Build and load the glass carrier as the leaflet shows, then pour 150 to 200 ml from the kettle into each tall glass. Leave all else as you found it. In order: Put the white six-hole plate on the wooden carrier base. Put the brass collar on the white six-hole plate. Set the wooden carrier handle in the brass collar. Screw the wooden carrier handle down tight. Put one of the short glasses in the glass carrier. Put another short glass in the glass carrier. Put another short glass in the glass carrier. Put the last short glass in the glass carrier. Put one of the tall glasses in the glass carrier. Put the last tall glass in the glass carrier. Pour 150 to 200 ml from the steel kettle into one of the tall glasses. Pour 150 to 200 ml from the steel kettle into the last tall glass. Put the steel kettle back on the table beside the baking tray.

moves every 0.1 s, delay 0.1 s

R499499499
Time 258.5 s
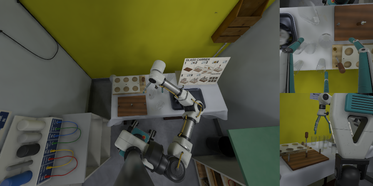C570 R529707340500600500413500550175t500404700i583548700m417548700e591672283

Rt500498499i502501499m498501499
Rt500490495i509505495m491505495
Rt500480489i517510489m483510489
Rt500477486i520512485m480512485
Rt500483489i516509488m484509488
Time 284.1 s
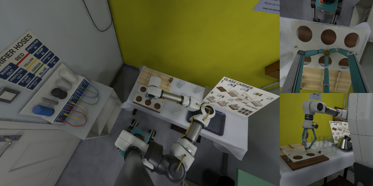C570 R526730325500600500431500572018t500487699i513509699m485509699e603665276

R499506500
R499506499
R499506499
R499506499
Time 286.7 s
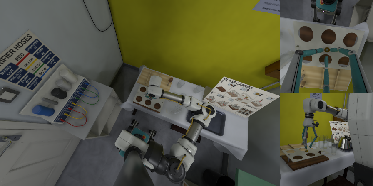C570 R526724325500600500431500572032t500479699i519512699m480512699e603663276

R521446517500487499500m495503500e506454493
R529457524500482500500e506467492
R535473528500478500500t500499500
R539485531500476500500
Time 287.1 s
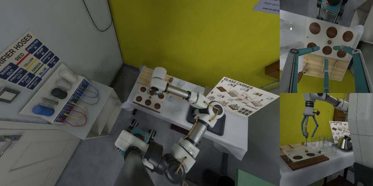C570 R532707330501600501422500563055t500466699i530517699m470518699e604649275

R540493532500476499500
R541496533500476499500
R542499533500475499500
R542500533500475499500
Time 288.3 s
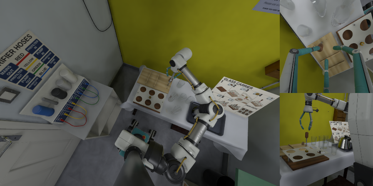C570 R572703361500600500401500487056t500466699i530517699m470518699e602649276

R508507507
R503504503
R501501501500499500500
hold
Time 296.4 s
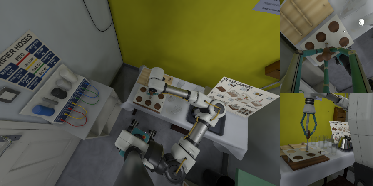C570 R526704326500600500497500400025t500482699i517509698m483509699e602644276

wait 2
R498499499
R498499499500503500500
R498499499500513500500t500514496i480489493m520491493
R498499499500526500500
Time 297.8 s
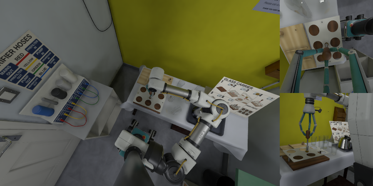C570 R525704325500600500403500477025t500482699i518509699m484509699e601636274

R498499499500574500500e500484495
R498499499500574500500
R497499500500574500500
R497499500501573500500
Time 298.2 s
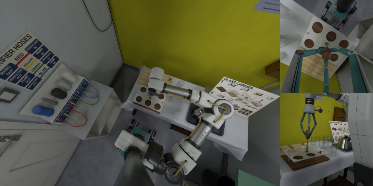C570 R525704325501600500412500547025t500482699i517509699m483509699e601631273

R497499500501573500500
R498499500501574500500e497481494
R498499500500574500500
R499498500500574500500
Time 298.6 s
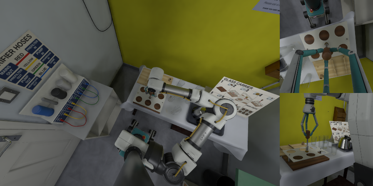C570 R525704325501600500474500597025t500482699i517510699m483509699e599627272

R499499500501574501500e495480494
R499499500501574500500
R499498500501574500500
R499498500501574500500e492479494
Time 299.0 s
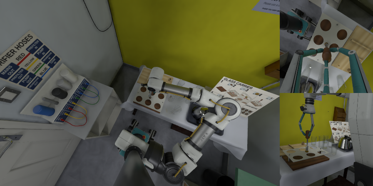C570 R526705326501600500553500585025t500482699i517510699m483509699e598620271

R499498501501574500500
R500499500500571500500e491478493
R499499500500560500500
R500499500500546500500
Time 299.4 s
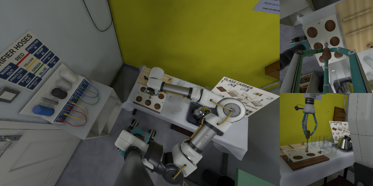C570 R525704325500600500599500510025t500482699i517510699m483509699e594611269

R500499499501529500500
hold
hold
hold
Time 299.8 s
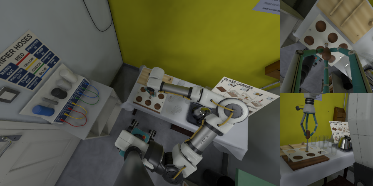C570 R526704325500600500597500478025t500482699i517510699m483509699e593609267

R499499500
Ri482491494m517490494
R499499500500492500500t500506498i491496497m508495497
R499499500500481500500t500499500i500500501m500501500
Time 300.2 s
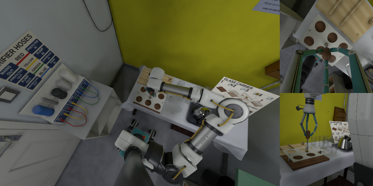C570 R526704325500600500597500477025t500482699i517510699m483509699e593609267

R499499500499464500500i501500500m499501500
R499499499499448499500t500499500i502500500m500502500e507517506
R499499499500436499500t500499500i502501500m499501500
R499499499500430499500t500497500i503502500m498502500
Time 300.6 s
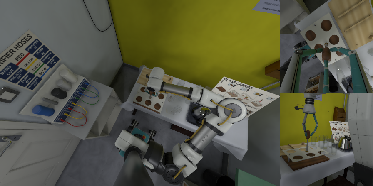C570 R526704325500600500596500527030t500479699i519511699m481511699e596614269

R499499499500427500500t500491500i507504500m494504500e510524506
R499500500500426500500t500492500i505503500
R498499500500426500500i503502500
R498499499500427500500i501501500e506521506
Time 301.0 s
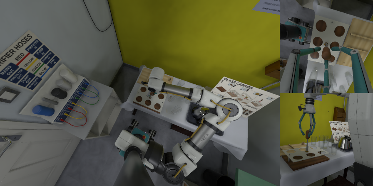C570 R526705325500600500555500583044t500471699i525514699m476514699e598619270

R498499499500427499500
R499500499500427499500m499500500
R499499500500426499500e504520505
R499500500499426499500
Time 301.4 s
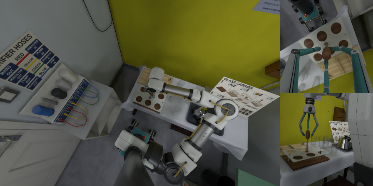C570 R526704325500600501467500594046t500470699i525515699m475514699e600627272

R498499500500426499500e503517504
R497500499499426500500
R498499499500426500500
R498499500500427500500e501516504
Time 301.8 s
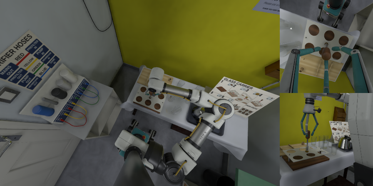C570 R525704325500600500413500549046t500470699i525515699m474514699e601632273

R499499500500427499500
R499499500500427499500
R499500500500426499500e501515503
R499500500500426500500
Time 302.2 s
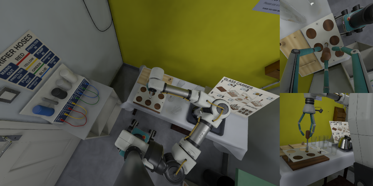C570 R525705326500600500404500470046t500470699i525515699m474514699e602637275

R499499499500426499500
R498499499500426500500
R499499499500426499500e501513502
R499499500500427500500
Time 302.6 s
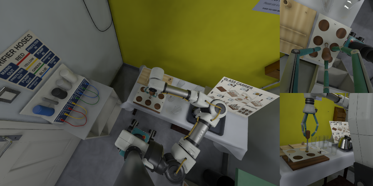C570 R526705326500600500457500410046t500470699i525515699m474514699e602642276

R499499500500427499500
R499499499500427500500e500512502
R498499500500434500500
R499499499500446500500
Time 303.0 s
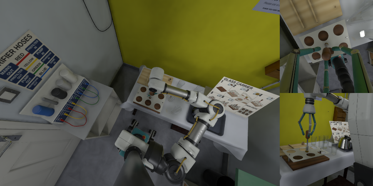C570 R526704325500600500536500407046t500470699i525515699m474514699e602646276

R499499499500463500500
hold
hold
hold
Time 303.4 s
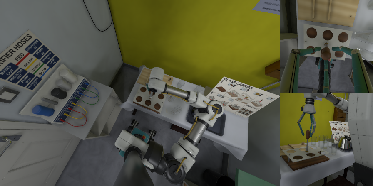C570 R526704325500600500570500428046t500470699i525515699m474514699e602648276

hold
hold
Rt500503500i498498500m502499500
Rt500509500i493496500m507496500
Rt500512500i490494500m510495500
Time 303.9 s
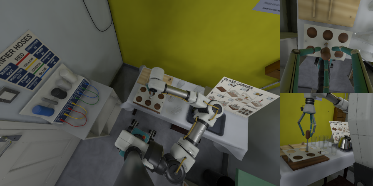C570 R526704325500600500570500429043t500472699i524514699m475514699e602648277

Rt500502500i497499500m502499500
Rt500506498i492496498m508496498
Rt500511496i486492495m514492495
R498499500500502499500t500516495i481489493m519489493
R498499500500512499500
